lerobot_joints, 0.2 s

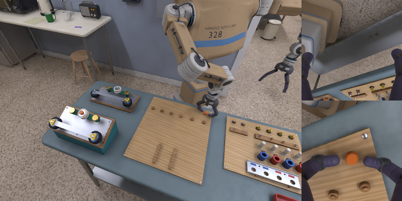R joints 72 13 -113 99 -66 -22 150, 282 -136 892, 0 0 -100, 91 42 0, 34, tips 0 -26 130, 0 25 131. L joints 91 70 -120 120 -51 -8 -26, 293 342 982, 8 -24 -97, 94 34 0, 126, tips 0 75 146, 0 -74 147. Torso joints 665. Base. Camera 753 -684 1653, -65 26 -71, 37 93 0
{"right_j1.pos": 72.0, "right_j2.pos": 13.4, "right_j3.pos": -112.5, "right_j4.pos": 99.5, "right_j5.pos": -65.8, "right_j6.pos": -21.6, "right_j7.pos": 150.0, "right_grip.pos": 27, "right_thumb_x.pos": 0.0, "right_thumb_y.pos": -26.0, "right_thumb_z.pos": 130.2, "right_index_x.pos": 0.0, "right_index_y.pos": 24.9, "right_index_z.pos": 130.7, "left_j1.pos": 91.3, "left_j2.pos": 70.3, "left_j3.pos": -119.8, "left_j4.pos": 120.5, "left_j5.pos": -50.8, "left_j6.pos": -7.6, "left_j7.pos": -25.9, "left_grip.pos": 100, "left_thumb_x.pos": 0.0, "left_thumb_y.pos": 74.6, "left_thumb_z.pos": 146.0, "left_index_x.pos": 0.0, "left_index_y.pos": -74.0, "left_index_z.pos": 146.6, "t1.pos": 665.2, "forward.pos": 0.0, "left.pos": 0.0, "turn_left.pos": 0.0}

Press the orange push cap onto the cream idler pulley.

{"right_j1.pos": 72.0, "right_j2.pos": 13.5, "right_j3.pos": -112.6, "right_j4.pos": 99.7, "right_j5.pos": -65.9, "right_j6.pos": -21.8, "right_j7.pos": 150.1, "right_grip.pos": 27, "right_thumb_x.pos": 0.0, "right_thumb_y.pos": -26.0, "right_thumb_z.pos": 130.2, "right_index_x.pos": 0.0, "right_index_y.pos": 25.4, "right_index_z.pos": 130.6, "left_j1.pos": 91.3, "left_j2.pos": 70.3, "left_j3.pos": -119.8, "left_j4.pos": 120.5, "left_j5.pos": -50.8, "left_j6.pos": -7.6, "left_j7.pos": -25.9, "left_grip.pos": 100, "left_thumb_x.pos": 0.0, "left_thumb_y.pos": 74.6, "left_thumb_z.pos": 146.0, "left_index_x.pos": 0.0, "left_index_y.pos": -74.0, "left_index_z.pos": 146.6, "t1.pos": 665.2, "forward.pos": 0.1, "left.pos": 0.1, "turn_left.pos": 0.0}
